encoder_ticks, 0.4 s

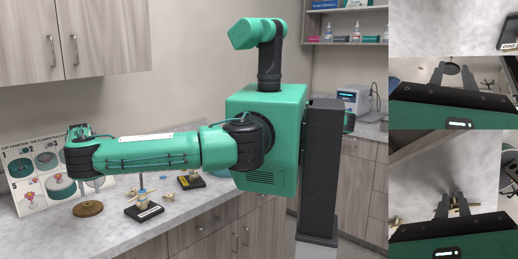R joints 113 139 -116 99 90 -82 -90, 137 -701 24, 19 25 -95, -79 61 0, 20. L joints 87 26 -94 76 92 -111 -172, 622 203 156, -34 31 -89, -67 -74 0, 38. Torso joints 760. Base. Camera -117 1036 679, 36 -89 -28, -93 -37 -3
3329,3628,724,3173,3068,1120,1027,20,3037,2347,982,2912,3095,783,91,38,760,0,0,2048

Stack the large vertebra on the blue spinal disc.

3313,3622,707,3171,3079,1155,1028,20,3037,2347,982,2912,3095,783,91,38,760,0,0,2048
